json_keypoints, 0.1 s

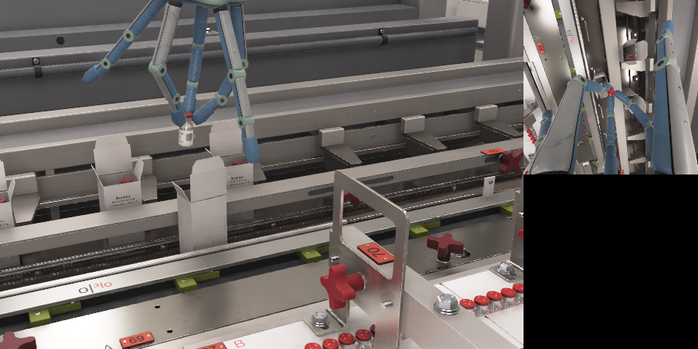R 718 177 165, 17 10 -98, 49 -87 0, 11, tips 0 -11 192, 122 -40 180, 7 10 191, -7 10 191, -125 -40 177. Camera 2 407 381, 85 -38 -36, -41 -91 -1
{"arm": {"points": [697.0, 164.7, 282.5, 710.4, 190.7, 165.1, 725.6, 163.7, 164.9], "thumb": [0.0, -10.6, 191.6], "index": [121.7, -39.6, 179.6], "middle": [7.4, 10.1, 191.4], "ring": [-7.0, 9.6, 191.5], "little": [-124.6, -40.5, 177.3]}}

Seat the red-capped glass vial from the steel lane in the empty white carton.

{"arm": {"points": [696.1, 164.1, 278.5, 712.2, 185.4, 161.1, 722.0, 168.0, 161.0], "thumb": [0.0, -5.4, 189.3], "index": [128.7, -42.1, 173.5], "middle": [5.5, 7.3, 190.2], "ring": [-5.0, 6.7, 190.2]}}
